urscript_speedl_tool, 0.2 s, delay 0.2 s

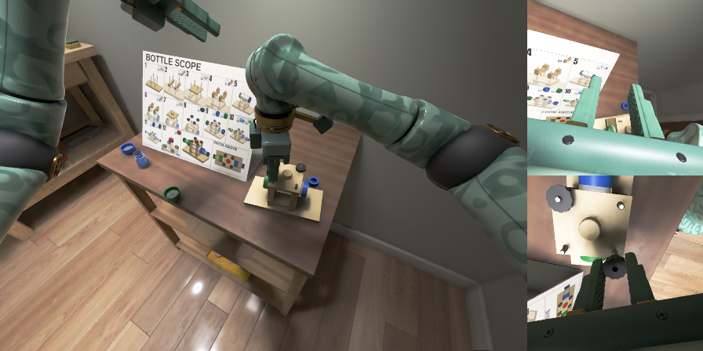R 20 321 304, 0 100 -1, 4 -1 -100, 24. L -107 93 449, 64 60 48, 75 -35 -56, 32. Base. Head 3 48. Camera 1221, 0 74 67, 100 0 0

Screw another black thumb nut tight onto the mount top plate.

speedl(in_tool([0.004, 0.002, 0.018, 0.00, 0.00, -0.05]), a=5) # right
rq_move(255) # right
speedl(in_tool([0.000, 0.000, 0.000, 0.00, 0.00, 0.00]), a=5) # left
rq_move(182) # left
set_base([0.000, 0.000, 0.00])
set_head([0.00, 0.00])
